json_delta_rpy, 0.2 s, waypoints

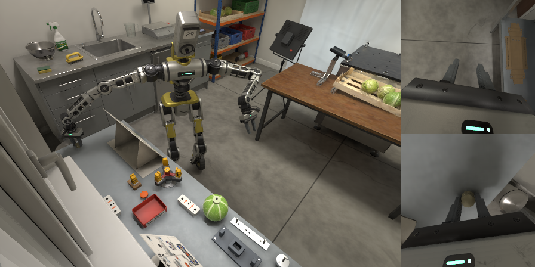R 166 -760 23, 0 0 -100, -34 -94 0, 31. L 485 338 136, 55 15 -82, 27 -96 0, 41. Base. Camera 1402 -377 1041, -71 27 -65, 33 94 4

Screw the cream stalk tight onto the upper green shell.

{"right": {"position": {"x": 1.1, "y": 0.0, "z": -1.3}, "rotation": {"roll": -0.1, "pitch": 0.0, "yaw": 0.0}, "grip": 0.00}, "left": {"position": {"x": 0.1, "y": -0.1, "z": -0.1}}, "base": {"forward": 0.2, "left": 0.0, "turn_left": 0.0}}
